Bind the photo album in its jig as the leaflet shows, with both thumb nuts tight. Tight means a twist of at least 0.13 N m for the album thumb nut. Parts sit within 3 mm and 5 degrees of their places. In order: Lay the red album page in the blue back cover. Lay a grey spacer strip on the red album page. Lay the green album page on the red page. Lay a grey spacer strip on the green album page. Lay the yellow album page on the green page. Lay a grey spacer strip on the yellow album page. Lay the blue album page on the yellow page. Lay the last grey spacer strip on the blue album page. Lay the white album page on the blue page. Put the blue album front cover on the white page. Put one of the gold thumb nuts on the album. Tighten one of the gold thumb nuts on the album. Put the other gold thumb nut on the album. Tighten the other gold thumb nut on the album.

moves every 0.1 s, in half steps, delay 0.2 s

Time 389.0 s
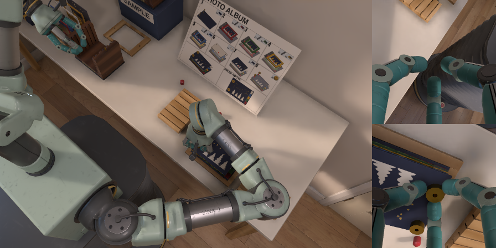C565 R518733340500600500433500574023t500480646i518510646m485509646e556680281 L420678401566567465526437427019t500518647i515491647m485491647e412593377

Rt500498500
hold
R499498497500494500500
R498498499500480500500
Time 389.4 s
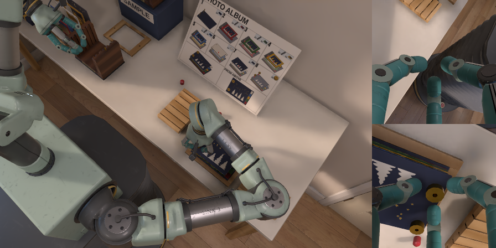C565 R519733340500600500433500574035t500475646i522512646m478513646e556680281 L420678401566567465526437427019t500518647i515491647m485491647e412593377

R498498499500452500500
R497498501500418500500
R497498501500390500500
R498498499500374500500
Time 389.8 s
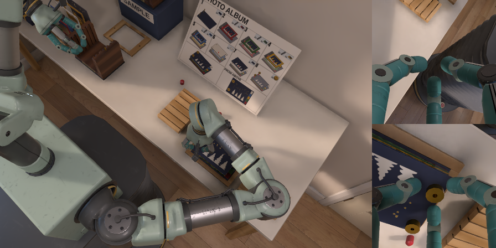C565 R518733340500600500419500559035t500475646i522512646m478513646e556678281 L420678401566567465526437427019t500518647i515491647m485491647e412593377

R498496499500368500500
R496498498500366500500
R496498498500366500500
R496498498501366498500
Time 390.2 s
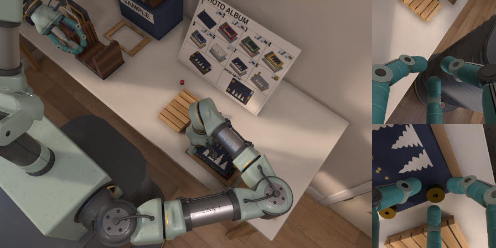C565 R518733340499600500400499491035t500475646i522512646m478513646e557673281 L420678401566567465526437427019t500518647i515491647m485491647e412593377

R496496498500366500500
R496496498500364500500e498462504
R497496497500364500500
R497498497500366500500
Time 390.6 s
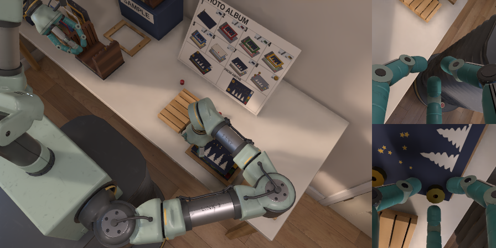C565 R518733340500600500434500425035t500475646i522512646m478513646e556667282 L420678401566567465526437427019t500518647i515491647m485491647e412593377

R497496497500366500500
R497498497500366500500
R497498497500366500500
R500498496500366500500
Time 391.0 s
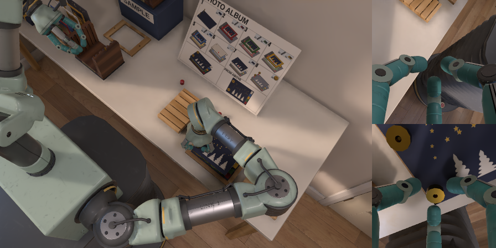C565 R518733340500600500503500400035t500475646i522512646m478513646e556662283 L420678401566567465526437427019t500518647i515491647m485491647e411593376

R499496497502366501500
R500496496502366501500
R500496496500366500500
R502498496500366500500
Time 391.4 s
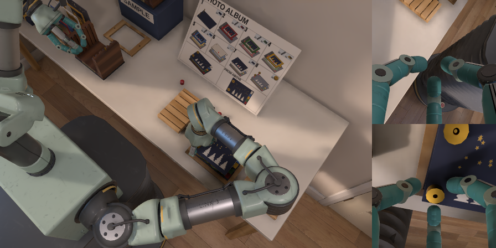C565 R517733340500600500571500429035t500475646i522512646m478513646e555658282 L420678401566567465526437427019t500518647i515491647m485491647e411593376

R501498498500364500500
R501498498500364500500
R500498500500366500500e493470508
R500498500500366500500
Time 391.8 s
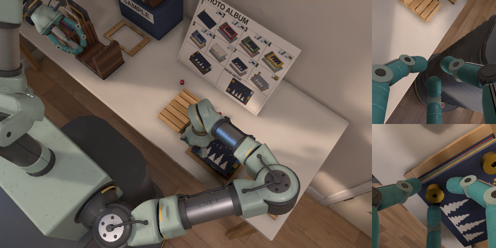C565 R518733339500600500600500497035t500475646i522512646m478513646e555654283 L420678401566567465526437427019t500518647i515491647m485491647e411593376

R500498500500366500500
R501498498500366500500
R501498498500366500500
R500498500500366500500
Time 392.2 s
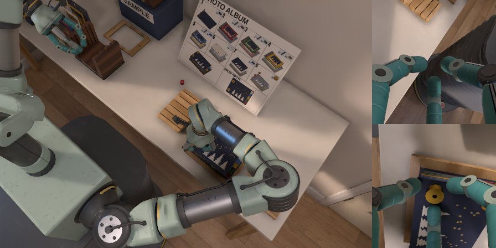C565 R518733339500600500575500566035t500475646i522512646m478513646e553649284 L420678401566567465526437427019t500518647i515491647m485491647e411594376

R500498500500388500500
R500496500500428500500
R498498499500466500500
hold
